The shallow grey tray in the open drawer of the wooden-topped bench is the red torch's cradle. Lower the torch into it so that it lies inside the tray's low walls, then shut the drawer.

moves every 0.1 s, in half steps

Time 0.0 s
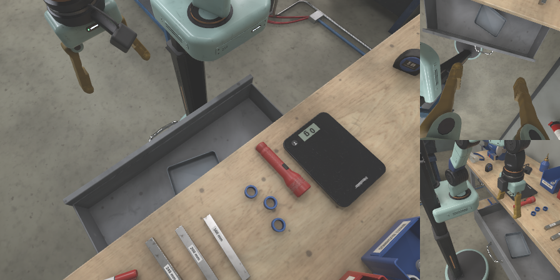C567 R451590322500600500419500441100e478538364

R500500500500500500497
R511506498
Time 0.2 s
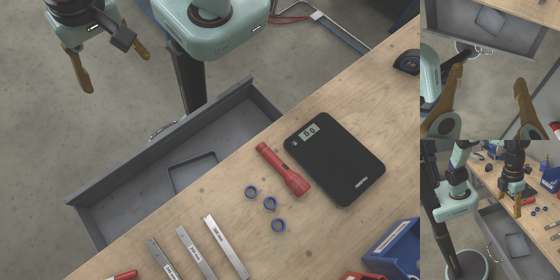C567 R451590322500600500419500441100e478538364

R528516492498500500492
R551530484496500497500
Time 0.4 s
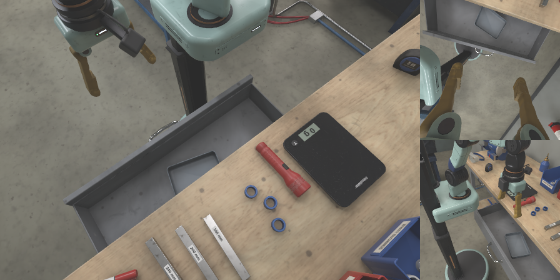C567 R455593321500600500419500441095e480538365

R573540476497500495485
R586548472495500495500
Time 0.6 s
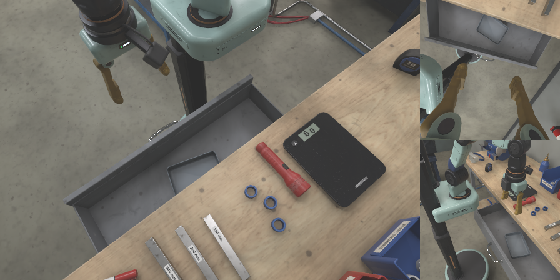C567 R463597318501600499419500441085e482537366

R592554471495500495494
R594556469493500495500
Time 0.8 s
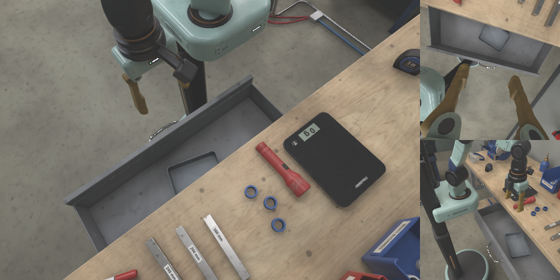C567 R472603315502600497419500441079e485536366

R594556469493500495494
R594554469493500495500
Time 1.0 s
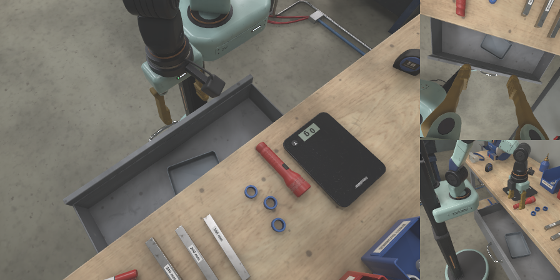C567 R482609312503600495419499441073e488537364

R597554467493498493494
R597556466493498493500
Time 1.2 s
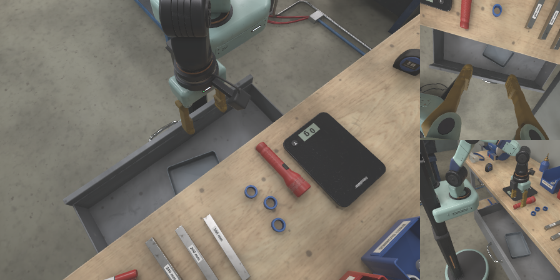C567 R492615309505600493420500440067e491538362

R595556467493500493494
R594556469
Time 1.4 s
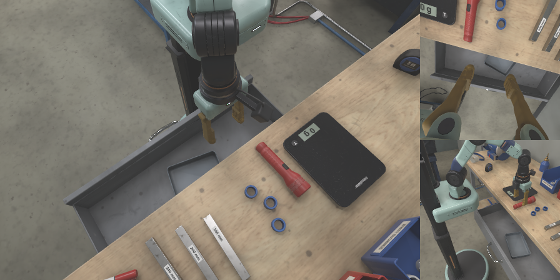C567 R502621306506599491420500440061e494540358

R594556469493500495494
R595554467493500493500
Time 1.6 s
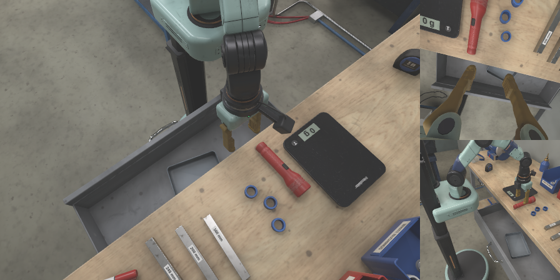C567 R512627303507599489420499440055e498543354

R595554467493500493494
R592552469493498493500
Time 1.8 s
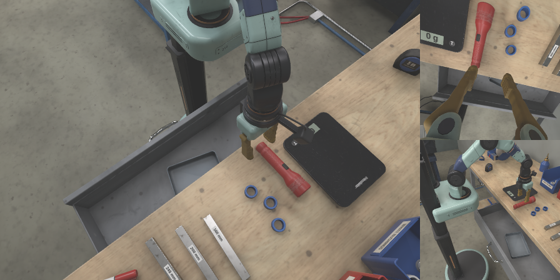C567 R521632300509599488420500440049e502547350

R588552470493498493500
R573542474493500495500
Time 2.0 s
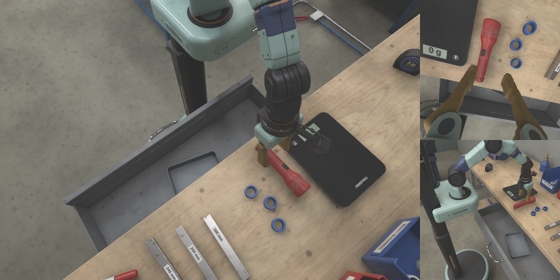C567 R530638297511598486420500440049e507552347

R554530481495500495500
R533518487
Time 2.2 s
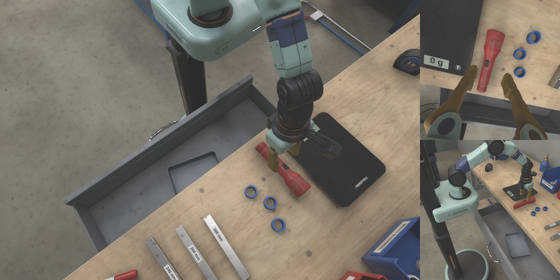C567 R535640295511598485420500440049e510555345

R513508494498500498503
R502500498498500498503
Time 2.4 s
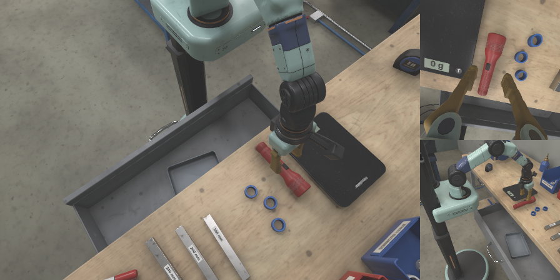C567 R536641295512598484420500440049e511557344

R500498500498500498503
R500500500500500500503
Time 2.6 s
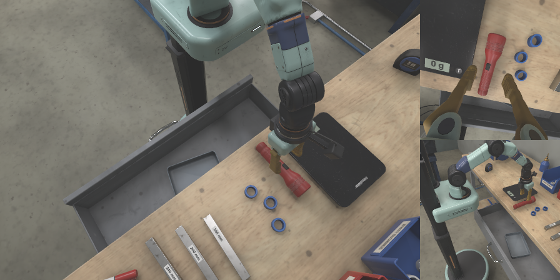C567 R536641295512598484420500440052e511556344

R500500498500500500495
hold
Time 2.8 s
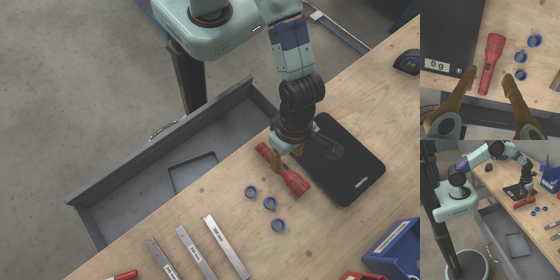C567 R536641295512598484420500440052e511557344

hold
R500500500500500500505
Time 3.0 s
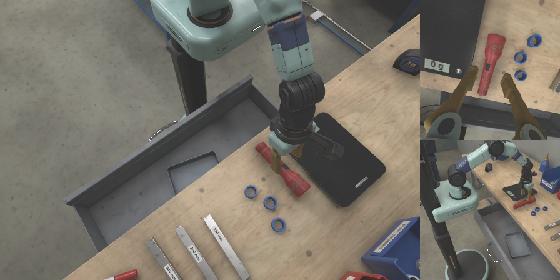C567 R536641295512598484420500440047e511557344

hold
hold
R500516500
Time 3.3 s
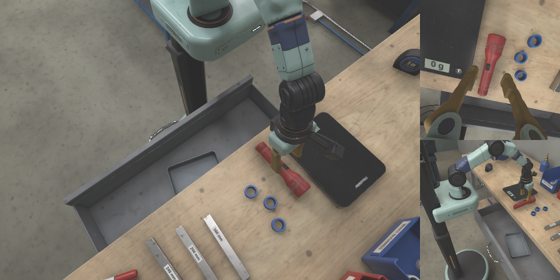C567 R536641295512598484420500440047e511557344

R500532498
R500544498
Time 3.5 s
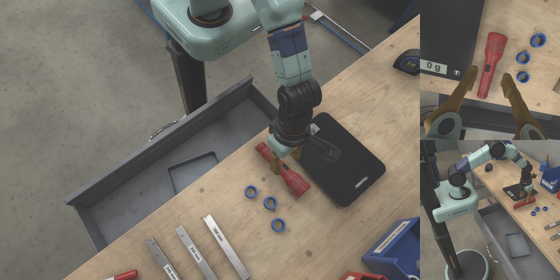C567 R536645294512598484420500440047e512558343

R503546496
R502542498
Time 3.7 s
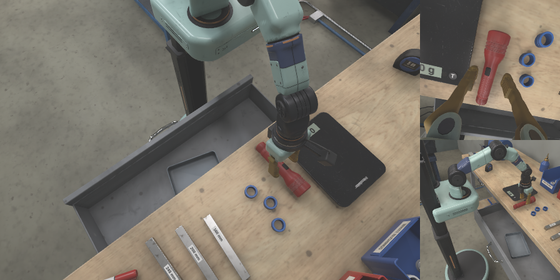C567 R536650294512598484420500440047e512561342

R502534498
R500526500
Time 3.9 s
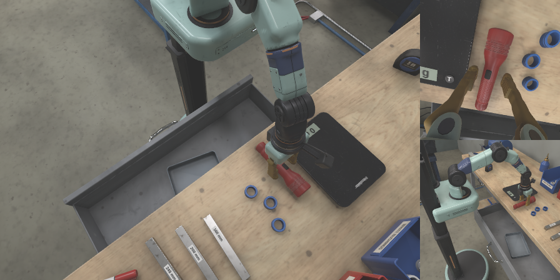C567 R537653294512598484420500440047e513564341

R500522500
R500514500
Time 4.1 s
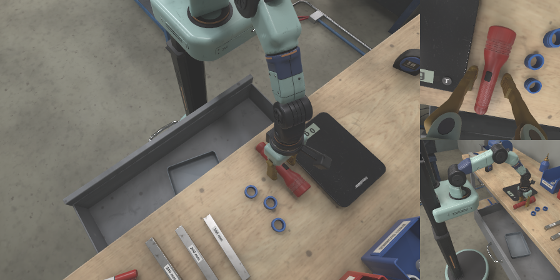C567 R537656294512598484420500440047e513565340

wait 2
R500498500500500500460
R500500500500500500460
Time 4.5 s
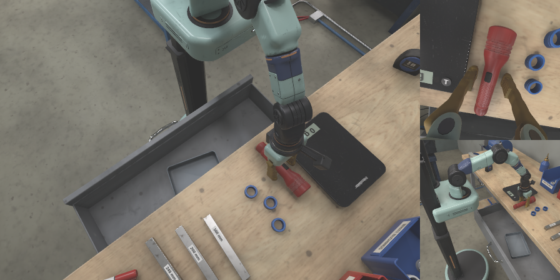C567 R537656294512598484420500440047e513566340

R500500500500500500460
hold
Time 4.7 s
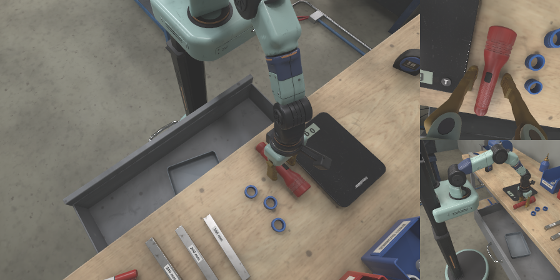C567 R537656294512598484420500440047e513566340

hold
R498500500500500500460
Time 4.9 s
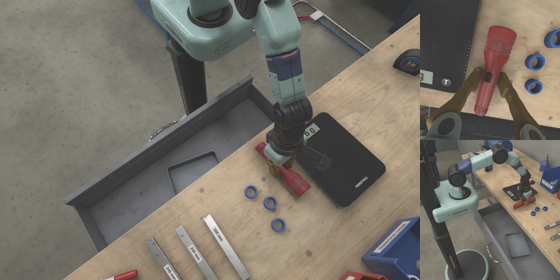C567 R537656294512598484420500440029e513566340

hold
hold
R500498500
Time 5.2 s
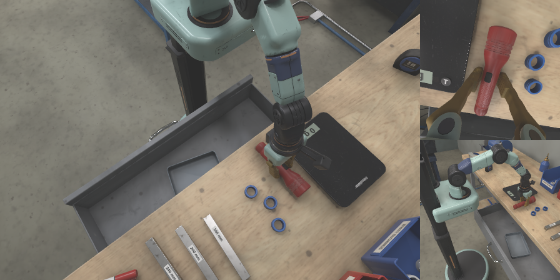C567 R537656294512598484420500440029e513566340

R500486500
R500470502
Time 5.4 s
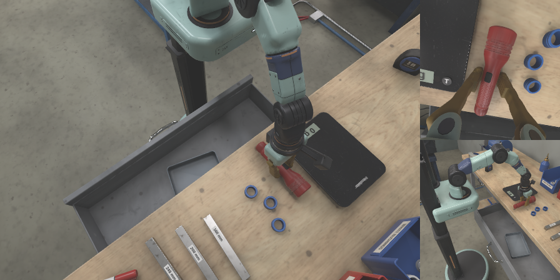C567 R537654294512598484420500440029e513565340

R496454510
R491448515
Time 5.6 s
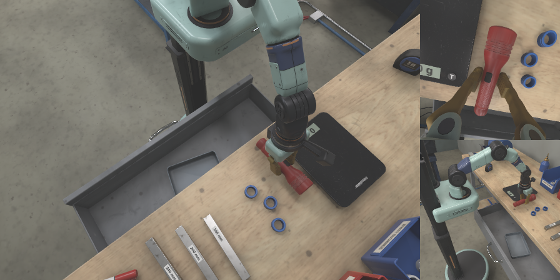C567 R536651295512598484420500440029e512562341

R491456515
R494468513
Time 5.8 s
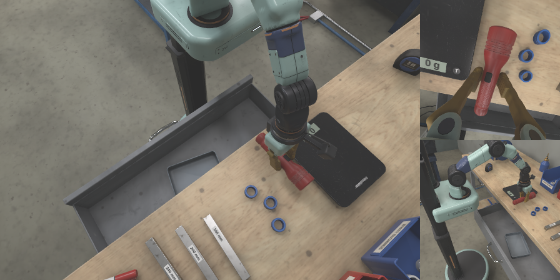C567 R535646296512598484420500440029e511558344

R497484508
hold
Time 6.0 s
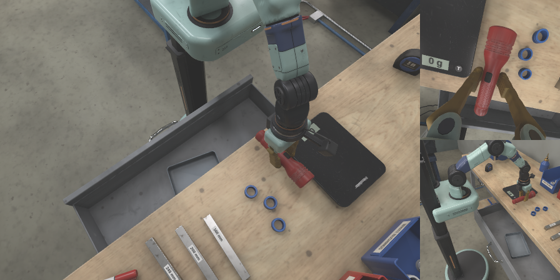C567 R535644297512598484420500440029e511556345

hold
R488498502497496506500
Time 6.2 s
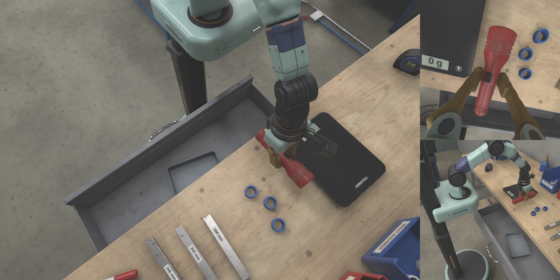C567 R535644297512598484420500440029e511556345

R473496506494492511500
R454496510491486519500
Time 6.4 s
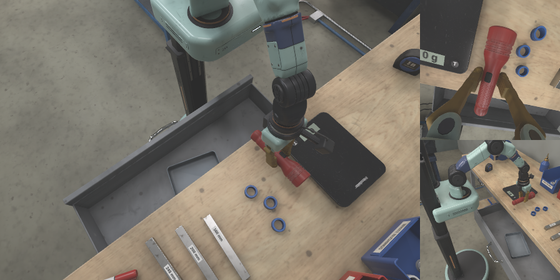C567 R531644298508598482423495437029e511555345

R439496514490482523500
R426496518489478527500
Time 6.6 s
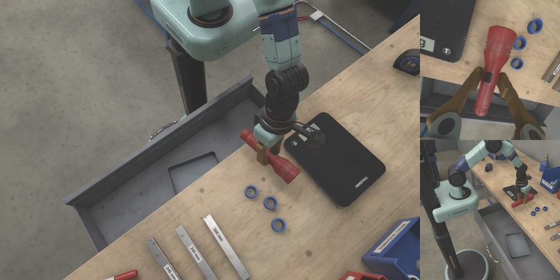C567 R525643299501598478428486432029e509552347

R415496520489476527500
R407494523492474525500
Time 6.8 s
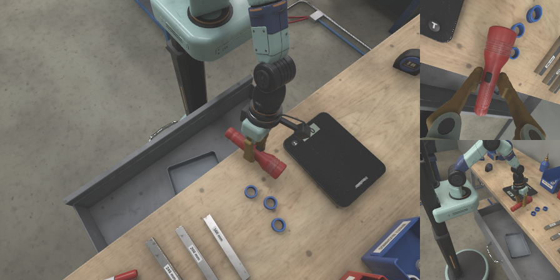C567 R516643301495596474436477426029e507549349

R399494524492472523500
R394494527493474519500
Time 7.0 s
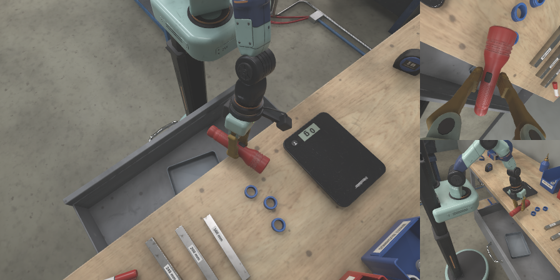C567 R505642304491595471446470421029e503546351

R392496529496480513500
R392500529499484508500
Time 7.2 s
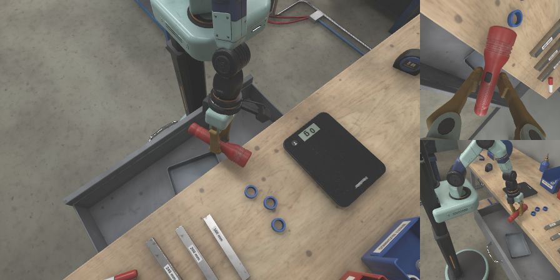C567 R494642307490594469453468418029e498544352

R394508527499488504500
R407524523502488498500
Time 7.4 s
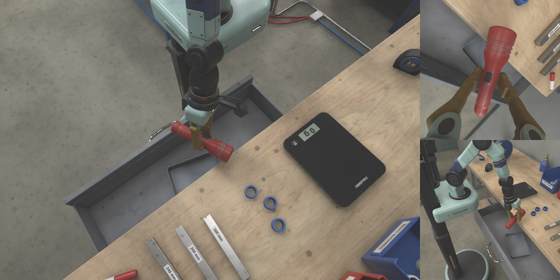C567 R486643309491594468456468416028e492543353

R420542517505486495500
R439560510507484493500
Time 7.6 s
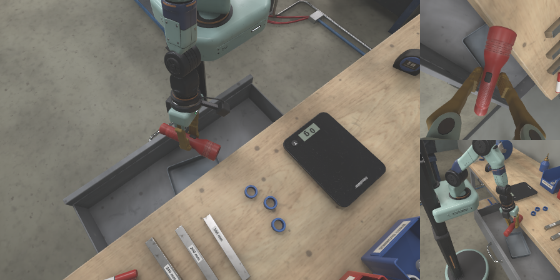C567 R476649311496595470461471413028e485546351

R459574503510482491500
R478582498509478493500
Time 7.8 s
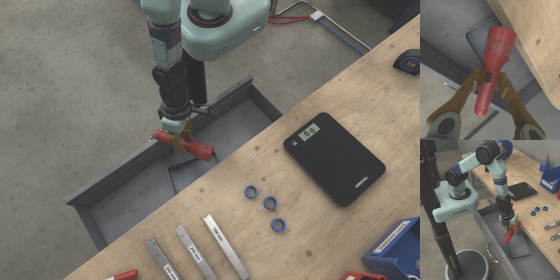C567 R473658311501596473466475409028e479551346

R489586494507478493500
R496588489503478494500
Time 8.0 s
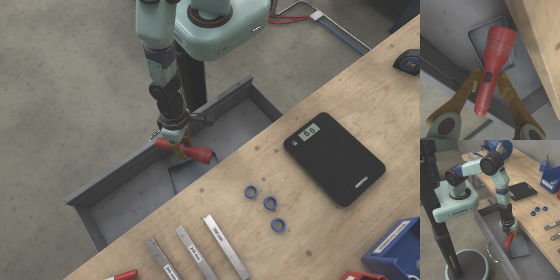C567 R472667311506597476473478406028e475559342

R498586486499478494500
R511572471497482495500
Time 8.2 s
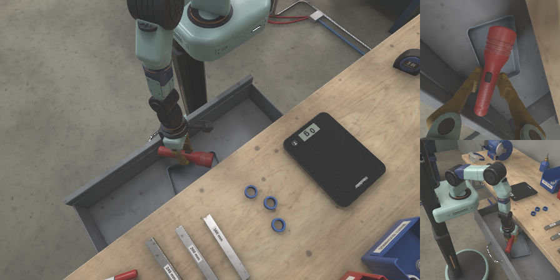C567 R472676309510597476480479404028e473568338

R528554454496490497500
R533532451498496500500
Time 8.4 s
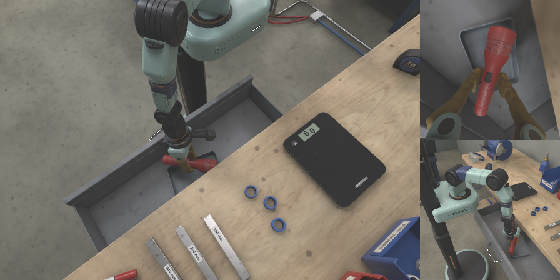C567 R476681304511596476483478404028e474575336

R527516460
R514504474
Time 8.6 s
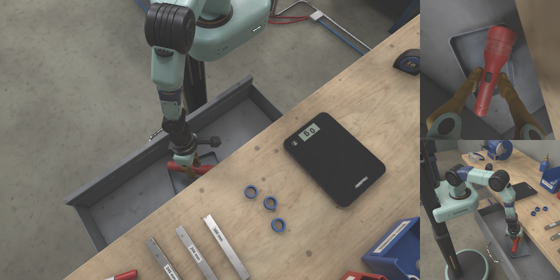C567 R478683301511596476483478404028e477578334

R506500489
hold
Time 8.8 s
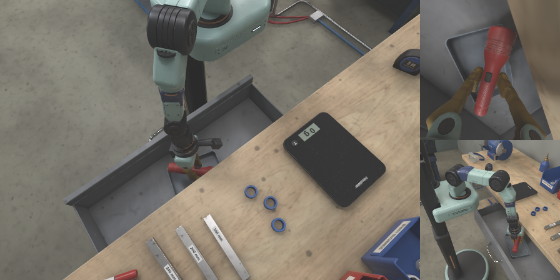C567 R479683300511596476483478404028e478579334

hold
R498510500
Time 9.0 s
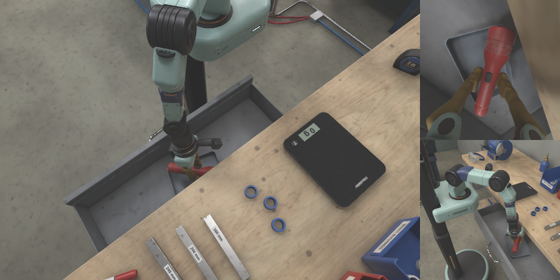C567 R479683300511596475483478404028e478579334

R498522498500498500500
R500530500
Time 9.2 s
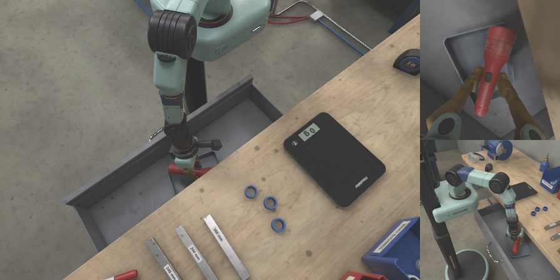C567 R478686300512596476484478404028e477581334

R500530500
R498524500
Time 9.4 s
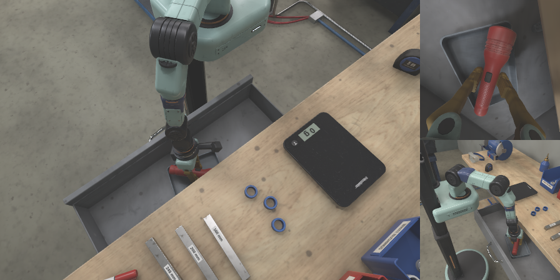C567 R479689300512596476484478404028e477585334

R498518498
R498516498
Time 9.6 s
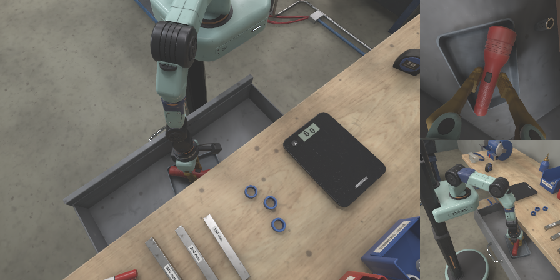C567 R478691300512596476484478404028e477587334

R500518500500500500514
R500510500500500500513
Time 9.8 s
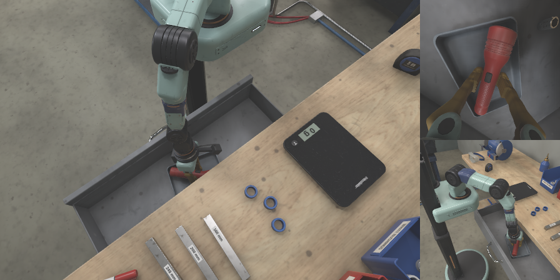C567 R478693300512596476484478404029e477589334

hold
hold
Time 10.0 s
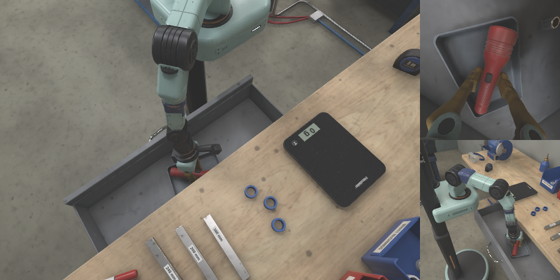C567 R478693300512596476484478404037e477589334

hold
hold
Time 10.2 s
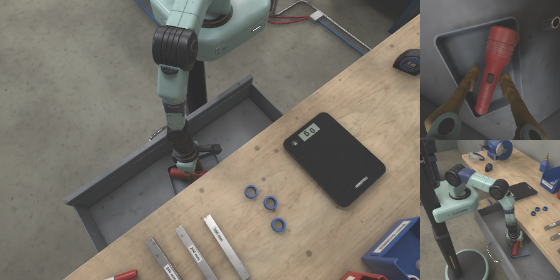C567 R478693300512596476484478404042e477589334

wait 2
R500480500
R500458502500500500503
